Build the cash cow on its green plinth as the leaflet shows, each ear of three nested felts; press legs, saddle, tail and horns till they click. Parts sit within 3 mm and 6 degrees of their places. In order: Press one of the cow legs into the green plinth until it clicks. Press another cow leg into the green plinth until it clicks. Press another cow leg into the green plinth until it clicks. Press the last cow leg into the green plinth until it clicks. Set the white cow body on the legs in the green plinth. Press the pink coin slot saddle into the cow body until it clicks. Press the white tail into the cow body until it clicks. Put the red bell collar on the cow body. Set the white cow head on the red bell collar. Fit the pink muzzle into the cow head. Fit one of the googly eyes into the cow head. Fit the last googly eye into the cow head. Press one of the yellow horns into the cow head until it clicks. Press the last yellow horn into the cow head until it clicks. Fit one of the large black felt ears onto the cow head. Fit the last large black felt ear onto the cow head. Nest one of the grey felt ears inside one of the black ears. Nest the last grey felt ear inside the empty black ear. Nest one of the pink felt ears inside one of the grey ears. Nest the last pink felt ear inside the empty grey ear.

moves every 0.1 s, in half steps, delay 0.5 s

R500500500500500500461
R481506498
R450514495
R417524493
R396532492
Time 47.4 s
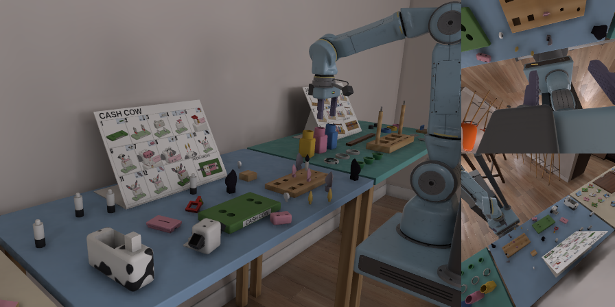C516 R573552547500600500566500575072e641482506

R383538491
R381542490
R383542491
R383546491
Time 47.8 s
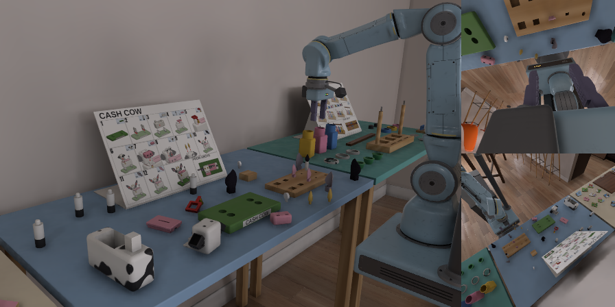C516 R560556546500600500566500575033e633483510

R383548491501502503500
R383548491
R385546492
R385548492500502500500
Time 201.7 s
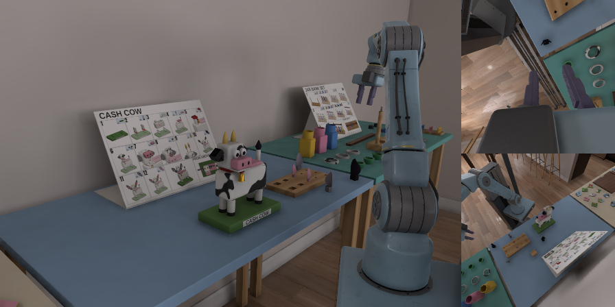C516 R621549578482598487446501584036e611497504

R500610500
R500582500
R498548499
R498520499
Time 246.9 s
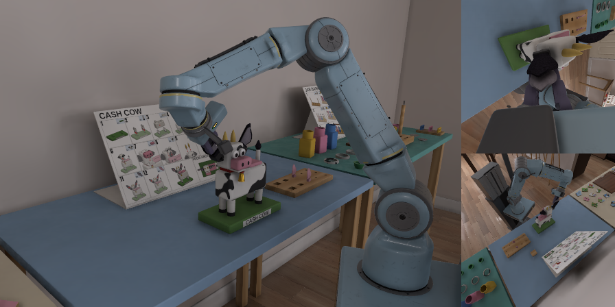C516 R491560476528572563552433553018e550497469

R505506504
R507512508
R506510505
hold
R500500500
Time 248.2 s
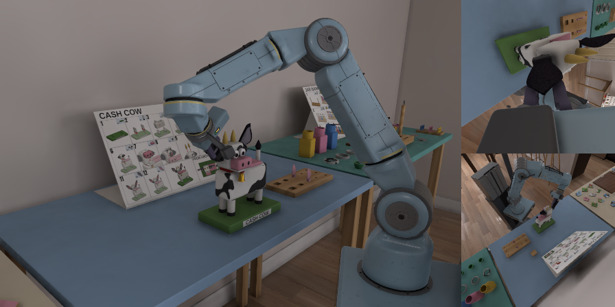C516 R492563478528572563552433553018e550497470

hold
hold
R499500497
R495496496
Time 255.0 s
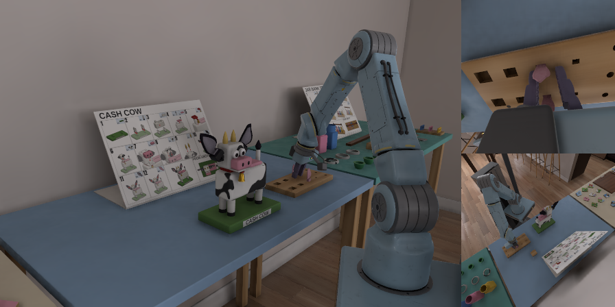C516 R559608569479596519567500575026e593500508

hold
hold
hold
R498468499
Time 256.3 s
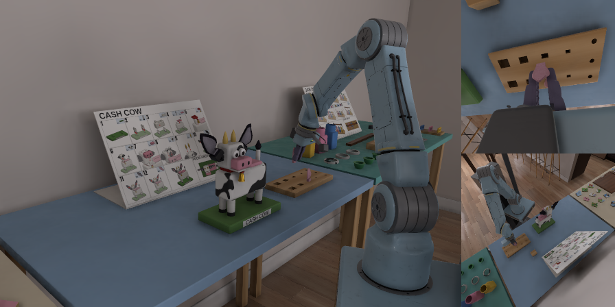C516 R558585566478596517567502574013e595491492

R442460399478502521500
R438486391475500522500
R434498384475500522500
R434500384474502523500
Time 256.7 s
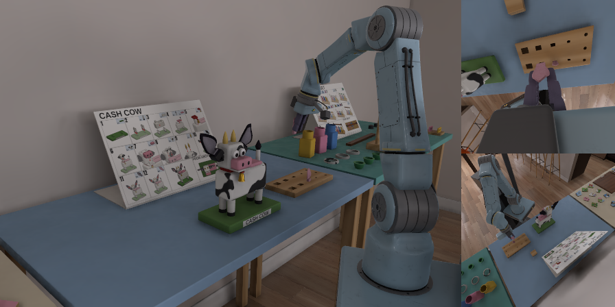C516 R554559560473596513567509574013e596486478

R437500386474502523500
R438500389473502521500
R439504393474502519500
R444510405477502518500
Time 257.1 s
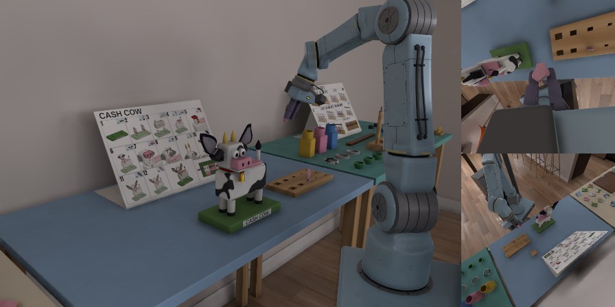C516 R540551534458591496564533569013e596483465

R452518428482500516500
R457524454489500510500
R463524485493500506500
R470516504
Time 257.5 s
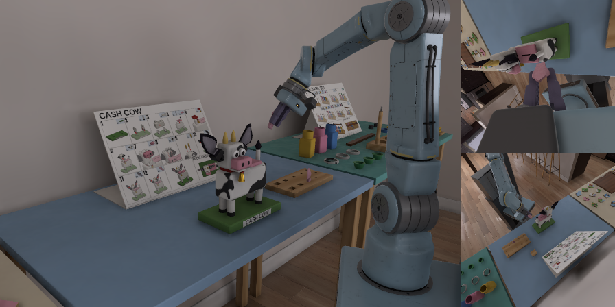C516 R528551512446582482560553561013e596482455

R482508510
hold
hold
hold
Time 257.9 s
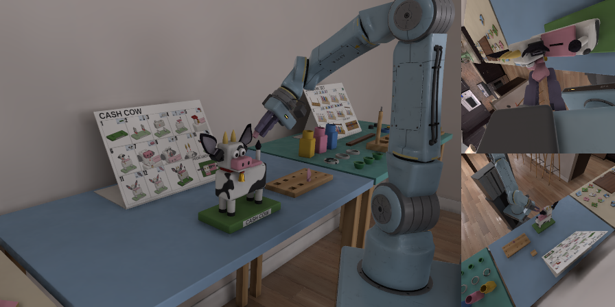C516 R518555499438574473554565554013e595482456

hold
hold
hold
hold
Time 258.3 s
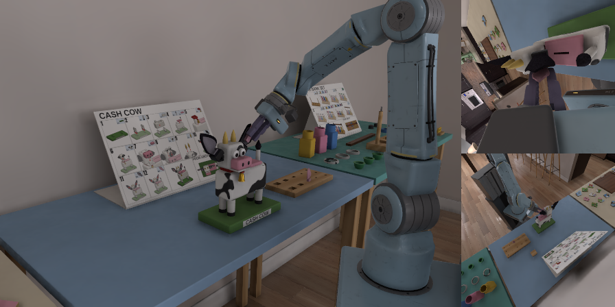C516 R515556500438573473554565553013e594482459

R494504499503500499500
R487510499504498500500
R487510499504498500500
R493508497
R497504497
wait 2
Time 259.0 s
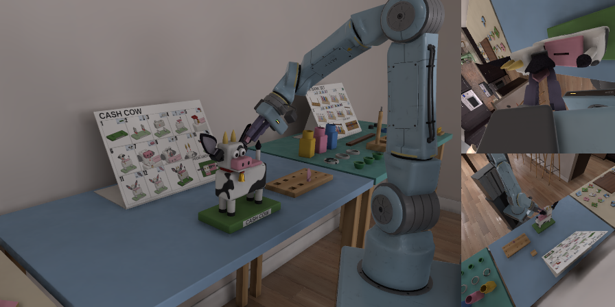C516 R514557500438574474554564555013e594482459

R497506497
R494510493
R493512492
R493514492
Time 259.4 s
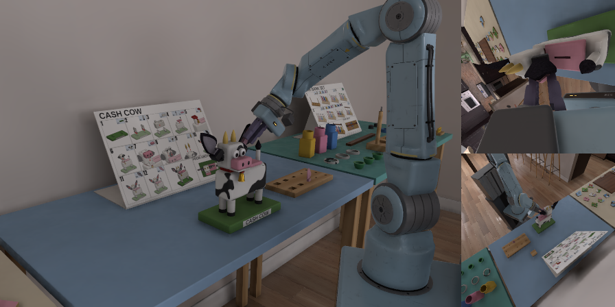C516 R513558500438574474554564555013e593482460

hold
R500500500
hold
hold
R500500500500500500515
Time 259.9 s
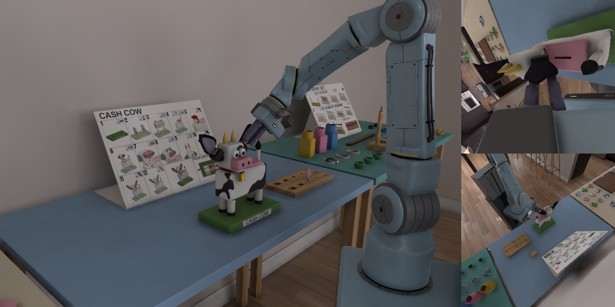C516 R511560499438574474554564555013e593483461

R500500500500500500505
hold
hold
hold
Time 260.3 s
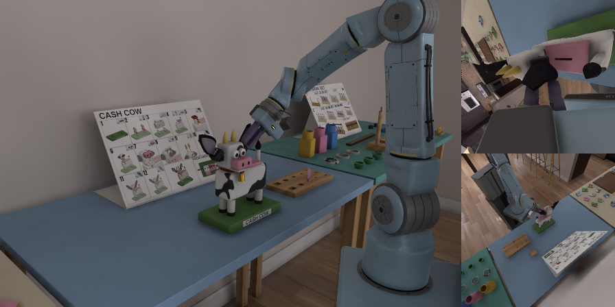C516 R511560498438574474554564555013e593483461

hold
hold
hold
hold
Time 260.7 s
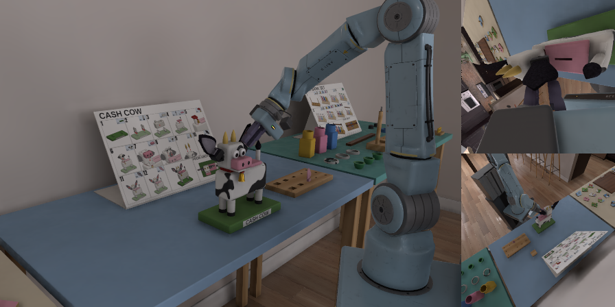C516 R511560498438574474554564555015e593483461

R500498500
R500496500
R502494501
R503494503
R503496503
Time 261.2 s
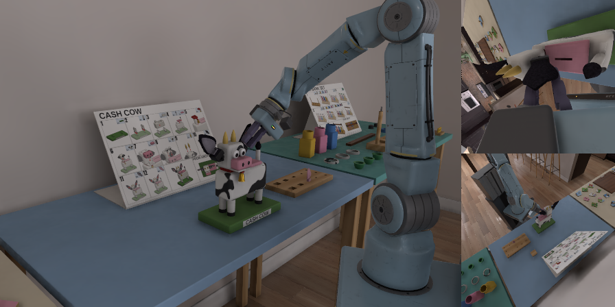C516 R511560498438574474554564555018e593483461

R503500503500498500490
R504504502503498499500
R505506502
R503506499503500499500
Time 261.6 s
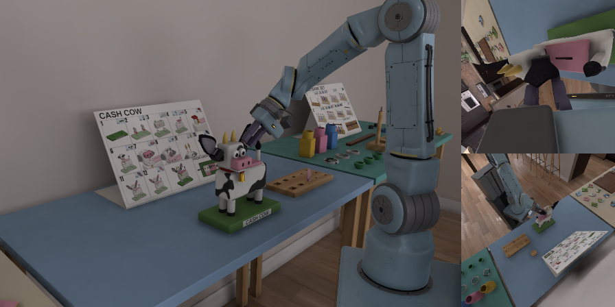C516 R512559499438574474554564555018e593483460

R498506499503500499500
R497504497
R497504497
hold
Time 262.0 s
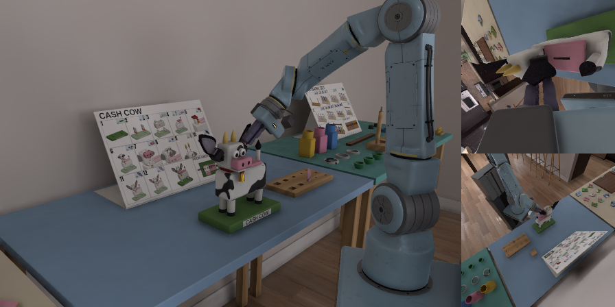C516 R513560499439575475553563557005e593483460

R498502499
R500502500
hold
hold
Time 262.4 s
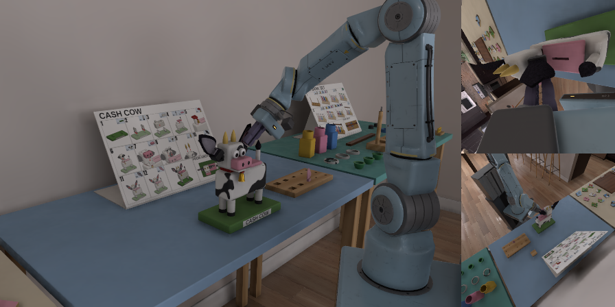C516 R512561499439575475554562557005e593483460

hold
hold
R500500500
hold
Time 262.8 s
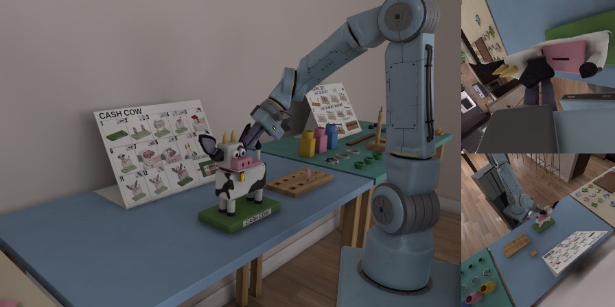C516 R512561499439575475554562557005e593483460

R500498500
R502496501
R505494502
R521480503
R540466505501498498500
R562468519504498495500
R576482541508500493500
R581512563512500488500
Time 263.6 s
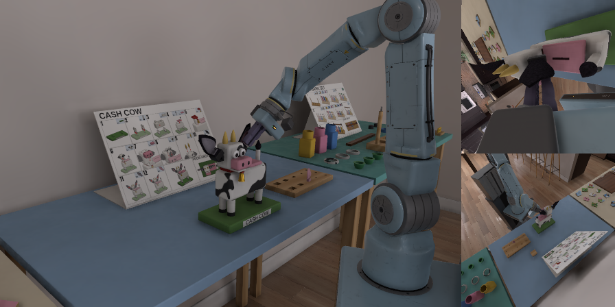C516 R513560499439575476554562557005e593482460

R581546583518500484520
R583566593522500479500
R583570588526500477500
R581572587527500475500
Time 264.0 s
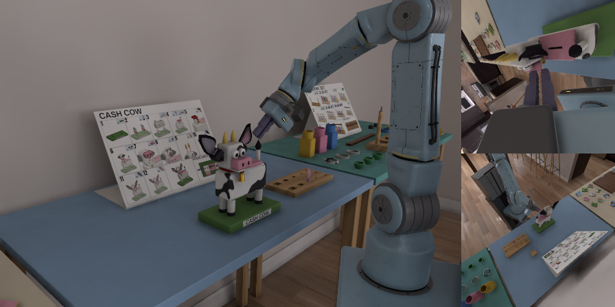C516 R525554504442578478555558560005e597482453

R582574590527500475500
R579574586526500477500e506512564
R578576586524500476500
R571576585521500479500
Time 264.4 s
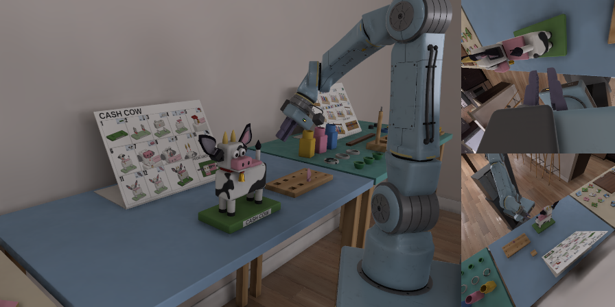C516 R541564520451586489561543566025e596482461

R563574579518498484500
R553562563515500487500
R537544543511500490500
R519522522
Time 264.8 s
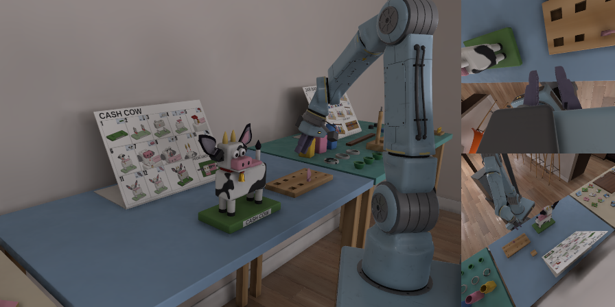C516 R558580539467594506566518573025e597485475

hold
R499502502
hold
hold
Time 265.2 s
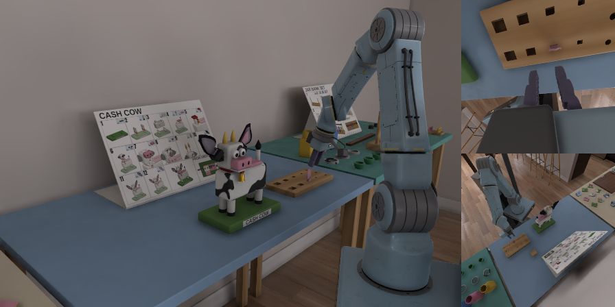C516 R571595555479596518567501574025e598489489

hold
hold
hold
hold
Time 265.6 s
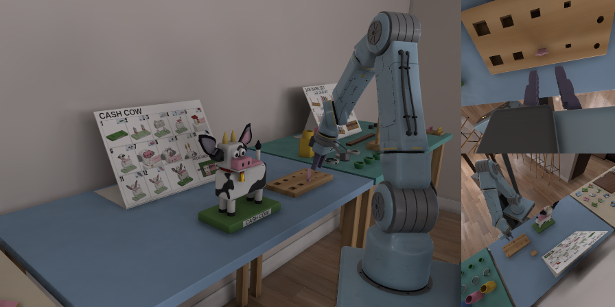C516 R572596556479596518567500574025e598490490

R496526505
R491550511502500501500
R490554513
R491544509
R495526506
R500508504
hold
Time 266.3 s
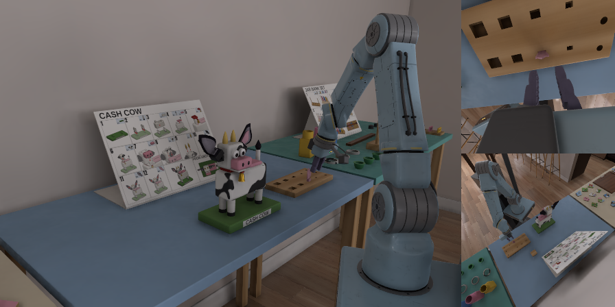C516 R571602557479596519567500575025e597492495

hold
R500500500500500500485
hold
hold
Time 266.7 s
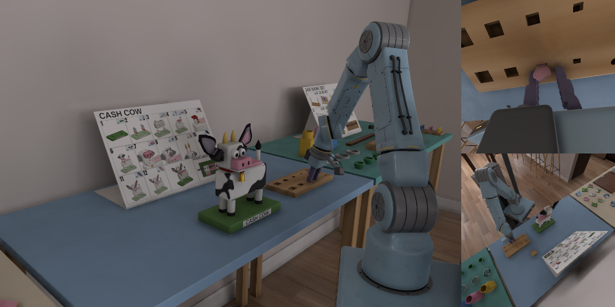C516 R570608558479596519567500574025e597495500

hold
R500500500500500500496
hold
hold
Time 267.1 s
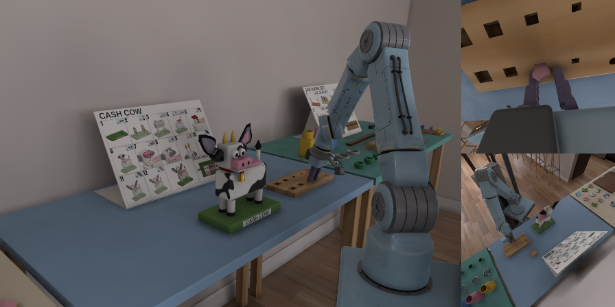C516 R570608558479596519567500574013e597495501

hold
R498466499
R497428497
R492396488503500497500
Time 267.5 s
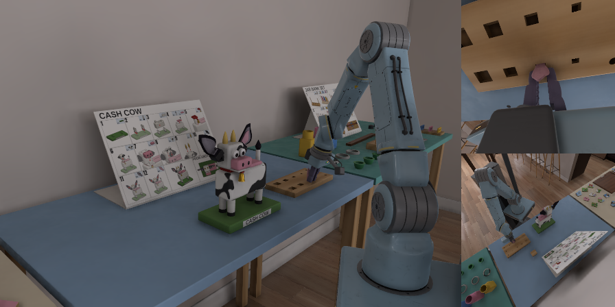C516 R570608558479596519567500574013e597495501

R486382483
R481372478502500496500
R482370481502500496500
R481370478504500495500
R477374472504500495500
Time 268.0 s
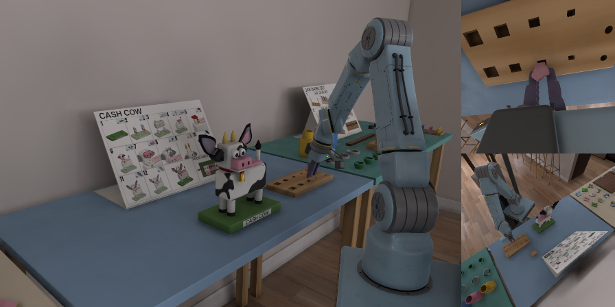C516 R569594557480596520567498574013e596490489

R463390457507500494500
R447408439510500492500
R429442420513500486500
R420472409516502485500
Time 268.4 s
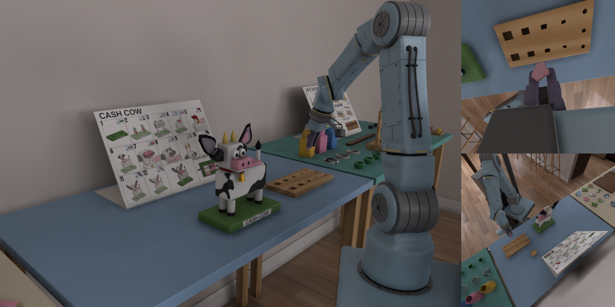C516 R566569553482596522567495574013e596484470

R416492405516502485500
R415498402516500485500e497502463
R414500404516500485500
R415500402516502485500
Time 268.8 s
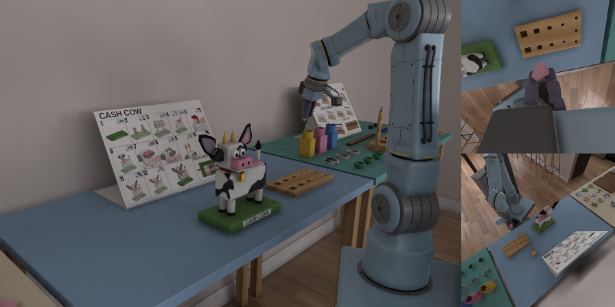C516 R557547542487595529567486573013e598482454

R413500401517502486500
R414500404516502485500
R417498403516502485500
R418500406516500485500
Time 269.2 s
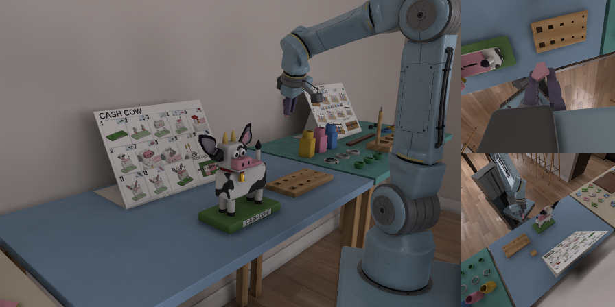C516 R539545521499591541565470570013e597482445

R420506409515500487500
R424514415513502486500e390532573
R432530423512502488500e382540556
R439546435509502489500
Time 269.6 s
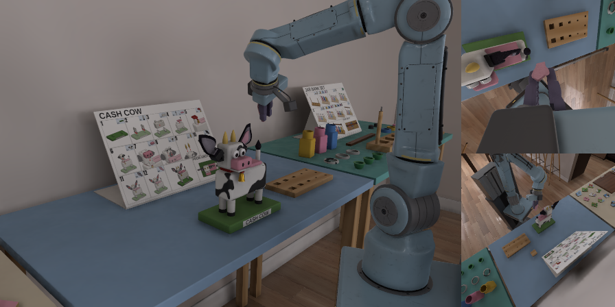C516 R518545497511584553561452563013e590483454

R452552452509500491500
R460552473508500493500
R471536502
R480520520
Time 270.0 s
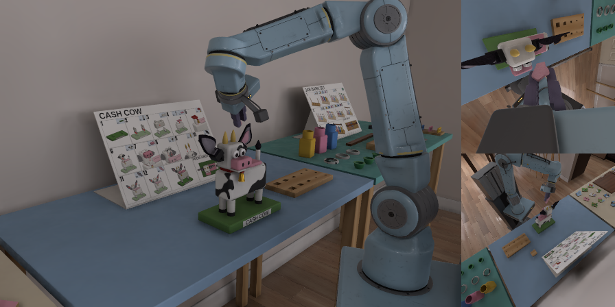C516 R503546480518577561556441558013e568489469

R491508520
hold
hold
hold
